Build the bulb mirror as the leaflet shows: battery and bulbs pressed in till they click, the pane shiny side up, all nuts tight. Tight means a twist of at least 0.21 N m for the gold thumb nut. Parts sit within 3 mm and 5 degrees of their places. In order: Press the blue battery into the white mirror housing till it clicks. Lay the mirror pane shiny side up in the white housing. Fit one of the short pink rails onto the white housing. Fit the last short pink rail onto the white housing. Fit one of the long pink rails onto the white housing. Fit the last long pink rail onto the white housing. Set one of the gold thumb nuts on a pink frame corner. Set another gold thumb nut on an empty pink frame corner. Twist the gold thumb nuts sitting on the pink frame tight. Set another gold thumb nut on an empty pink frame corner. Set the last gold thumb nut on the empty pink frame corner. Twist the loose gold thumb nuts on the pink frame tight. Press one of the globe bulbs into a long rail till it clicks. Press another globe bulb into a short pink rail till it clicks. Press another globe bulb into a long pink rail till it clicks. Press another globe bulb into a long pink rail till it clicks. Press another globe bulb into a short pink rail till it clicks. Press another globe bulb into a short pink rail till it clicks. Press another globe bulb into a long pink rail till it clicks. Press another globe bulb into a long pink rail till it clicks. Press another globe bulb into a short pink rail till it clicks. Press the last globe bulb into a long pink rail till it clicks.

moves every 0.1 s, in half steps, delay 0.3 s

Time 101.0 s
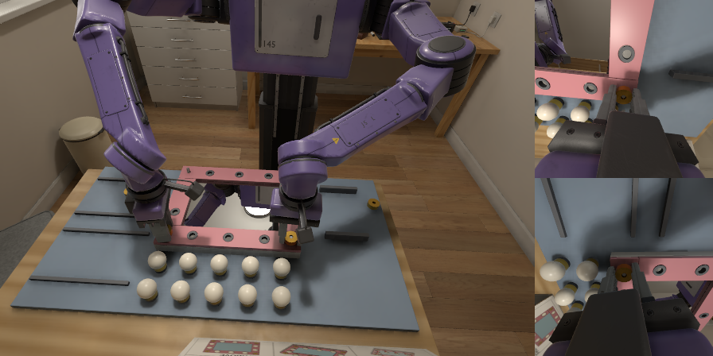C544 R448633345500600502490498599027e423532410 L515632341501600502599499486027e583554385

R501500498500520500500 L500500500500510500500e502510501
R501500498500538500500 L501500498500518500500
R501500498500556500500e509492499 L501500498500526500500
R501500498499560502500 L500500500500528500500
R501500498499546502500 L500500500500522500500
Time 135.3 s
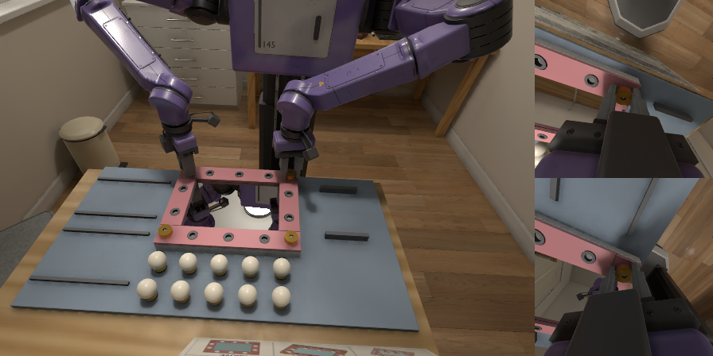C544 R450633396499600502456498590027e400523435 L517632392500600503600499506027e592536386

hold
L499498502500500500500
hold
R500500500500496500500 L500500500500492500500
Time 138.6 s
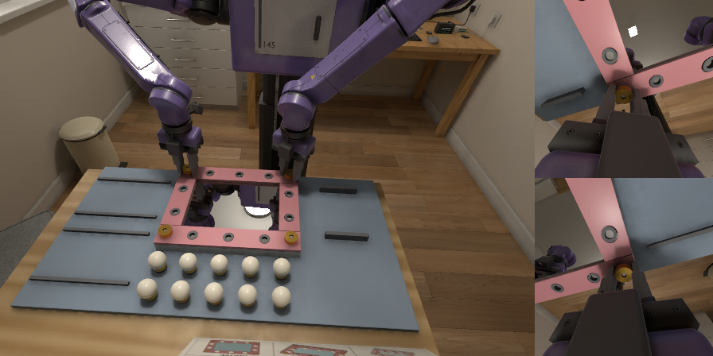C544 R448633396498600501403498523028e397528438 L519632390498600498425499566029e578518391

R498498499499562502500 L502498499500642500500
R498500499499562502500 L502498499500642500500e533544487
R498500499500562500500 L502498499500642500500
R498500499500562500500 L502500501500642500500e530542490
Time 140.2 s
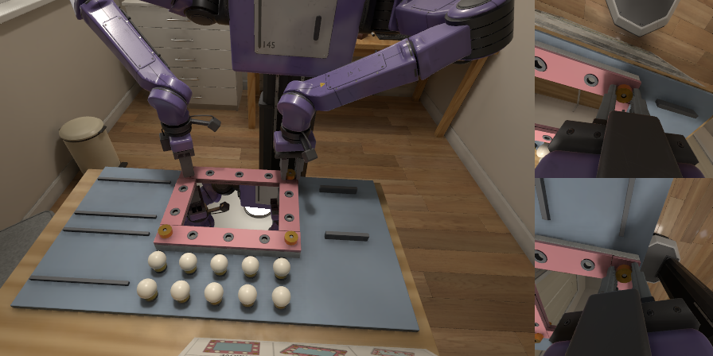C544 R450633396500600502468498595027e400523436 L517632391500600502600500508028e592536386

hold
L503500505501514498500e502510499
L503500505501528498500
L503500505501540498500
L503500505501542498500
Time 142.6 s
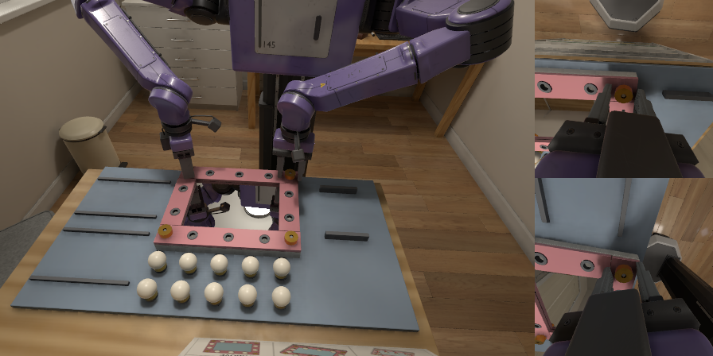C544 R450633396499600502470498595040e400523436 L518632391501600502598500482040e593538386

R501468498500500500507 L505460504501494498500
R504454495500498500500 L512454502501474498500
R506450487500494500500 L517460499500452500500e520466510
R512460468499488502500 L524472497500432500500e522468511
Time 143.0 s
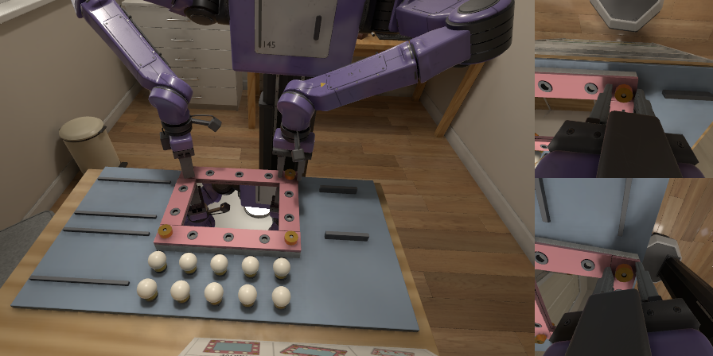C544 R450632396499600502470498595040e400522436 L518630392501600502598499482040e593536387

R518474447499480504500 L528480496500420500500e526470512
R527488431499474504500 L529484494502416501500
R533496420497470503500e539508441 L531486495502414501500
R534500416497468503500e539512441 L531484493500414500500
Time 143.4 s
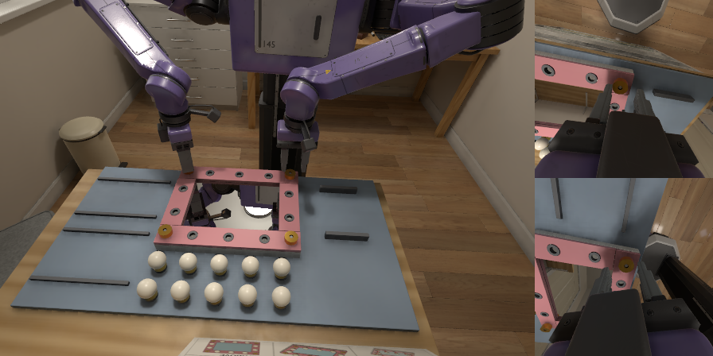C544 R451625393499600501466498594047e402518436 L520624391501600502600499508040e596530388

R534502416495468503500e541516441 L531484495500414500500
R534502416495468503500e542516444 L531484495500414500500
R535500414495468503500e544518446 L531484495500414500500
R535500412494468505500e543522448 L531484495501416498500
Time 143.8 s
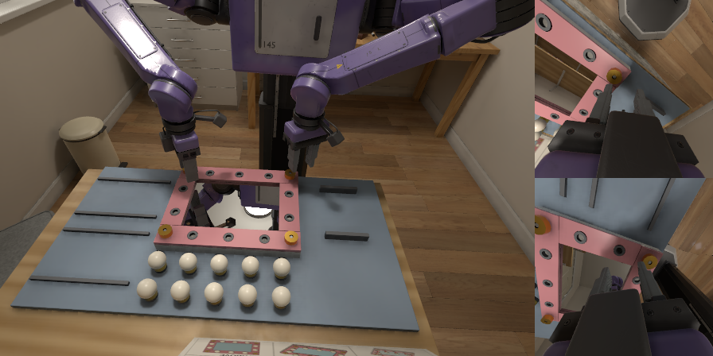C544 R456624381496600500451498587047e409520427 L525622390499600502585500553040e600525391

R535500412494468505500 L531484495501416498500
R535500414494468505500 L528484496500416500500
R534500416495468503500 L528484496500414500500e514466521
R534500416495468503500 L529484494500414500500e516468522
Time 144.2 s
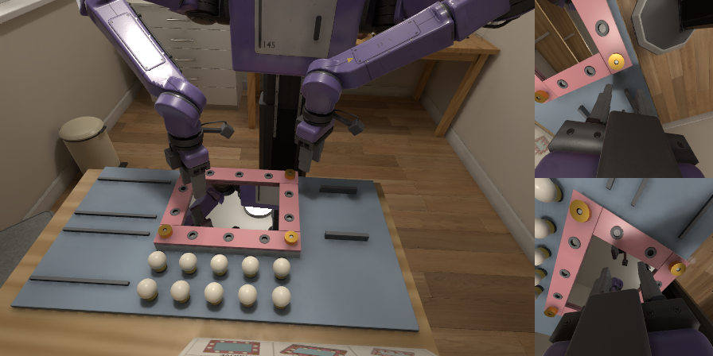C544 R461624367495600497436499577047e416523418 L530619388498600502551500586040e603520394

R534500416495468503500 L531484495502414501500e516470524
R535500414494468505500 L531486495500414500500e514468523
R535500414494468505500 L531486495500414500500e511468524
R533500412494468505500 L529486494500414500500e509468524
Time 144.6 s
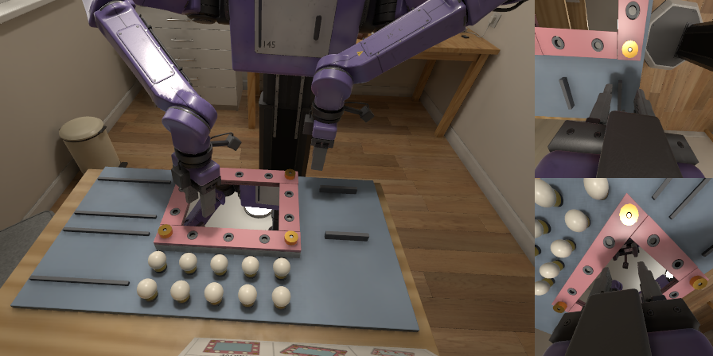C544 R467624354494600494424499565047e424527411 L535616387497600501506500600040e605514398

R531502411494468505500 L529486494500414500500e507468525
R530506415494468505500 L529488494500414500500e506468527
R527510425494468505500 L531490495500416500500e503470526
R519516443495474503500 L530504497500416500500e498474520
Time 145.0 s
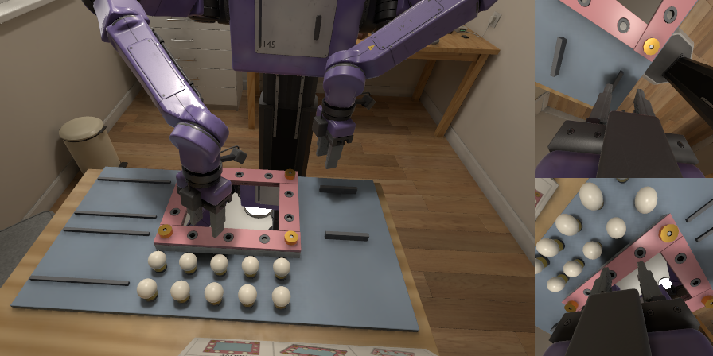C544 R472624340493599491414498550047e433533405 L540614386497600499459500591040e607509402

R511518464496480501500 L528514498502422501500e492480512
R503516482496488501500 L519516500502444499500e490488505
Le493494502
hold
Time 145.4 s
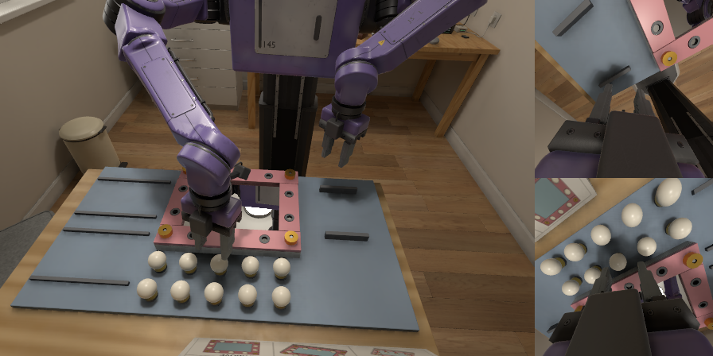C544 R476626329493599488407497535047e441541401 L546613385497600498422499562040e607504405

L500500500498498499500
hold
hold
L500500500500500500500
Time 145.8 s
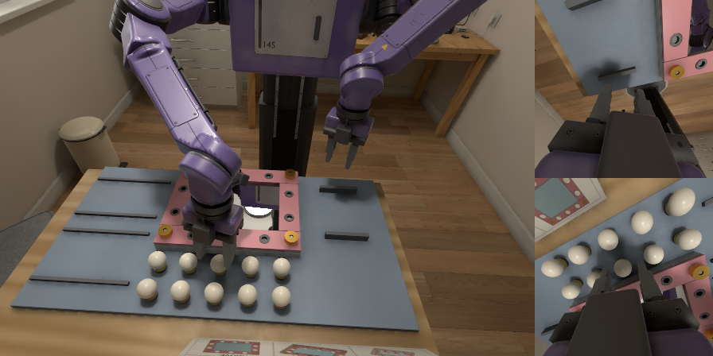C544 R476628327493599486405498532047e441542401 L547615385498600498411499546040e606504405

hold
hold
R501500498
hold
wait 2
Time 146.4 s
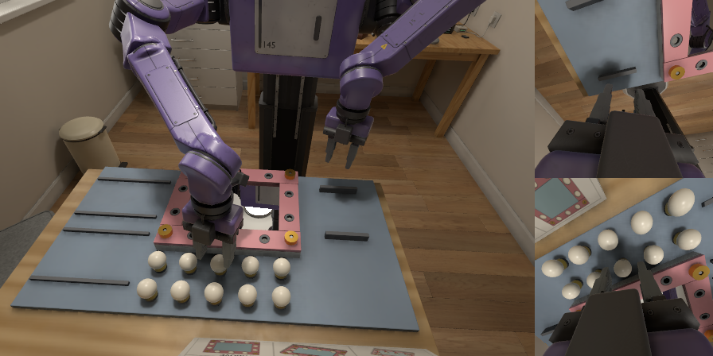C544 R476628327493599486405498532047e441542401 L548615385498600498411499546040e606504405

R502518501
R504538499
R504558499
R504562499
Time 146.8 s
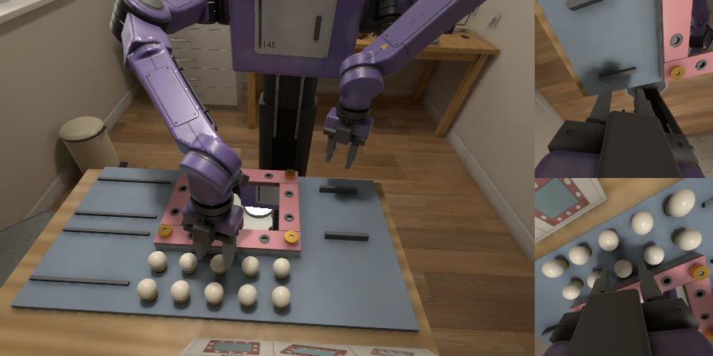C544 R476628327493599486405498532047e441542401 L548615385498600498411499546040e606504405

R504546499
hold
hold
hold
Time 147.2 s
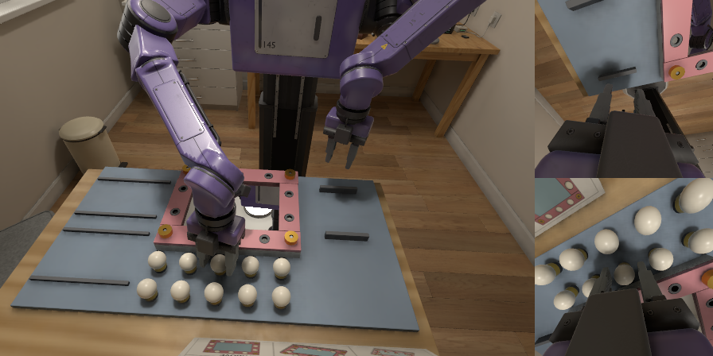C544 R477637327493599486405498532047e444547400 L548615385498600498411499546040e606504405

hold
R500500500500500500479
hold
hold
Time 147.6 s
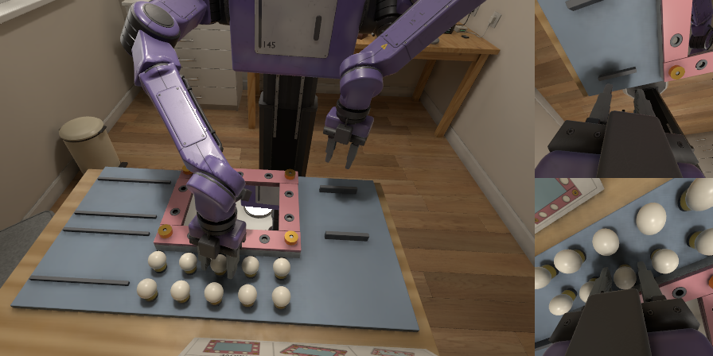C544 R477638327493599486405498532047e444548400 L548615385498600498411499546040e606504405

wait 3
R500478500
R499454502e484476504
R500430515
R500426534
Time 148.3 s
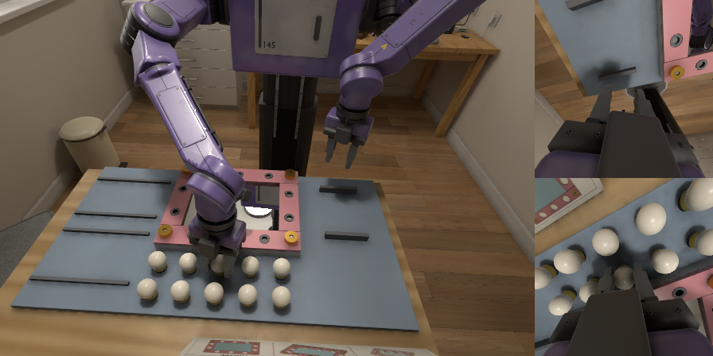C544 R477638327493599486405498532034e444547400 L548615385498600498411499546040e606504405

R505444573
R507468609e436430533
R510488637e434432538
R511498650e440440540
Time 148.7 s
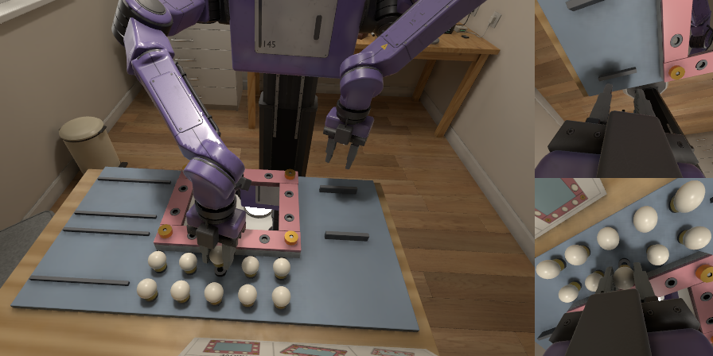C544 R477628329493599485405498532034e439539402 L548615385498600498411499546040e606503405

R513500655e453444538
R516502653e462448536
R516502653e471452533
R517500651e478456531
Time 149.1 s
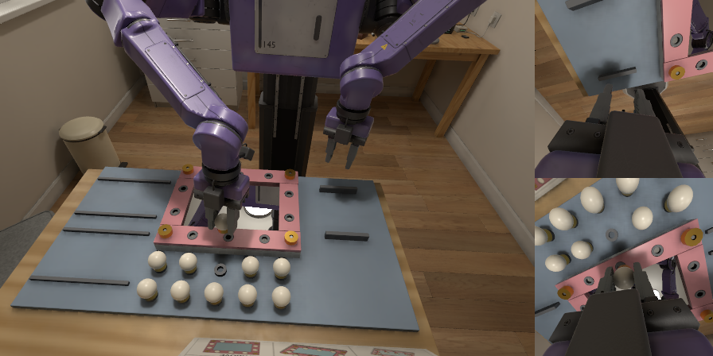C544 R479625350493599485405498532034e428528408 L548615385498600498411499546040e606504405

R515502651e483460528
R513504644e491466522
R509512616e496480511
R507522581
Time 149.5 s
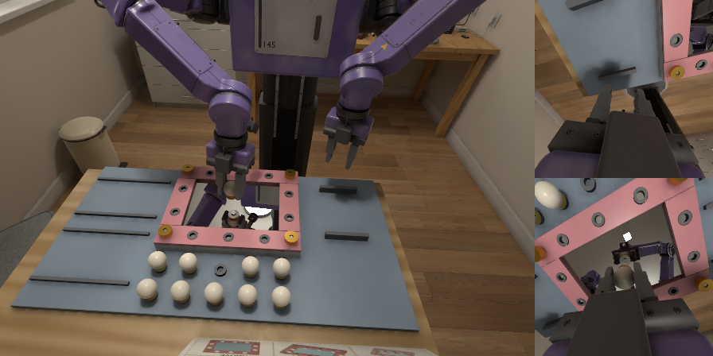C544 R481625374493599485405498532034e424520413 L548615385498600498411499546040e606504405

R503522545
hold
hold
hold
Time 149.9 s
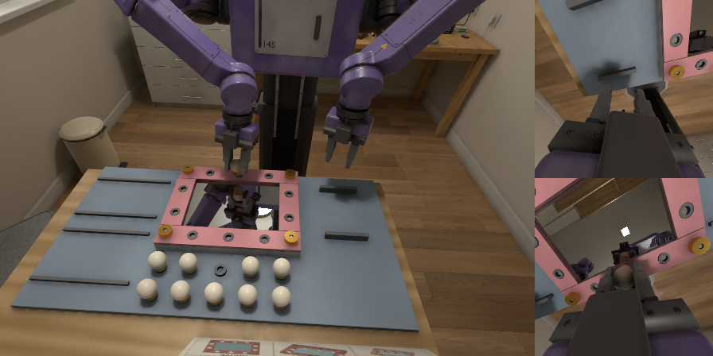C544 R482627392493599485405498532034e424518414 L548615385498600498411499546040e606503405

hold
R502502501
R502504501
R504510501
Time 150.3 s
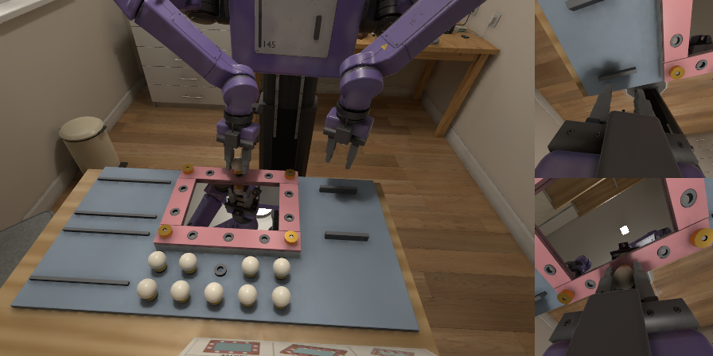C544 R482629393493599486405498532034e424518414 L548615385498600498411499546040e606503405

R504516501
R501522502
R499524502
R499520502
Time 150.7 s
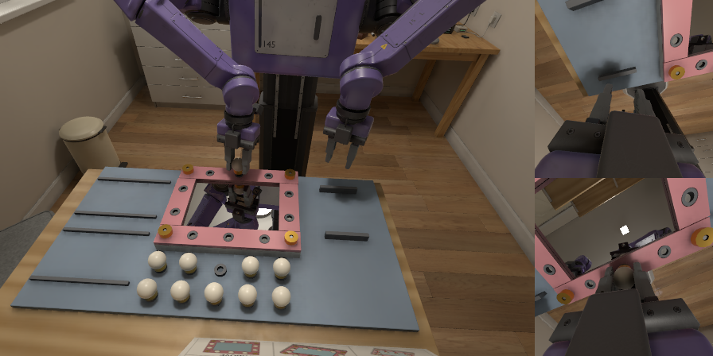C544 R483630393493599486405498532034e425519413 L548615385498600498411499546040e606503405

R500510500
R501502502
R501500502
R501498502
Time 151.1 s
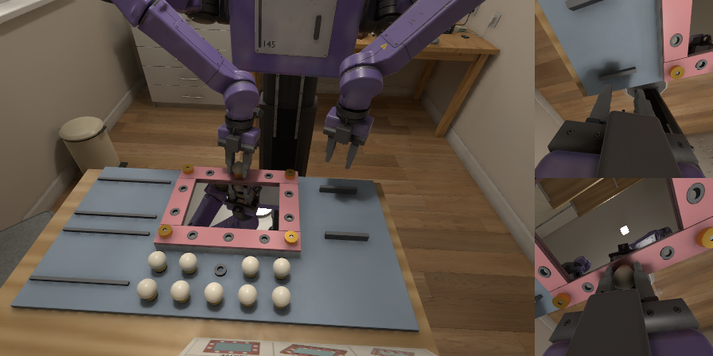C544 R483632393493599485405498532034e426520412 L547615385498600498411500546040e606503405

hold
hold
hold
R501498502500500500514
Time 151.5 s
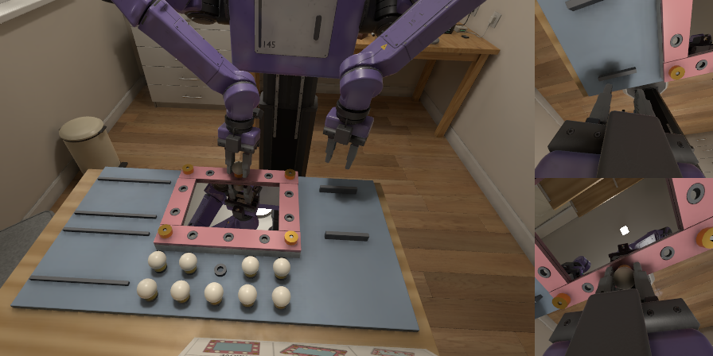C544 R483632393493599486405498532034e426520413 L547615385498600498411499546040e606503405

R501498502500500500511
hold
hold
R500490500 L493500489500500500507
R500470500e487486515 L483502472498498501500
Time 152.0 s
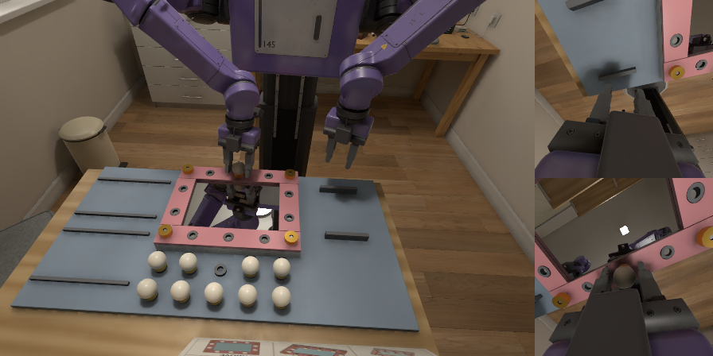C544 R483632394493599485405498532045e426520412 L548615385498600498411499546040e606503405

R500448494 L468506448498496501500
R495434484502500499500 L454510425495494503500e462526466
R488440459502500499505 L444510410495492503500e453532461
R476460428505500497500 L439510400493492504500e450536460
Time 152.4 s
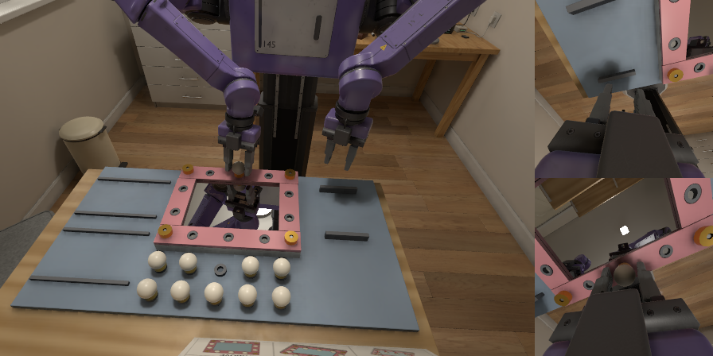C544 R483628393493599485405498532045e425518414 L546615382498600497411499546042e604504404

R468484400507500498497 L437512397493492504500e445538460
R458498385509500499500 L436512395493492504500e443542462
R456506378509500499500 L435514397493492504500e440546463
R454508375507500498500 L435514397493492504500e439548467
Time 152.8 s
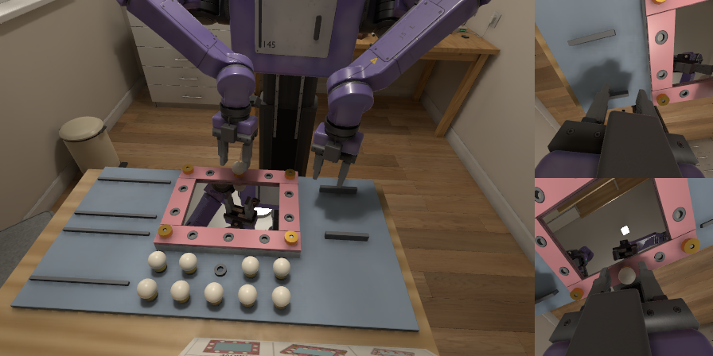C544 R480621384494599488405498532050e421517418 L537617367497600494409500542047e596510397

R454508375507500498500 L434512400493492504500e438550471
R453508373507500498500 L436510401493494504500e437552474
R453508373507500496500 L436510403491494503500e436556476
R451510372 L438510402491492503500
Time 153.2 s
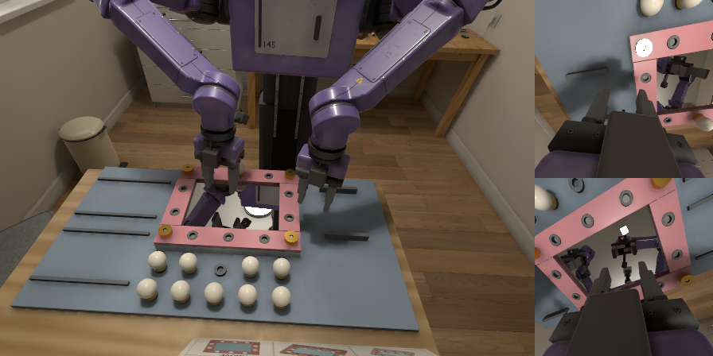C544 R473622365495600493405497532047e421523414 L527619350496599491407500538047e586517391

R453512373506500495500 L440512402491492503500
R455514373505500497500e560574455 L444514403493492504500
R462518390505500497500 L454520417493494504500
R475524419504500499500 L466526439493494502500
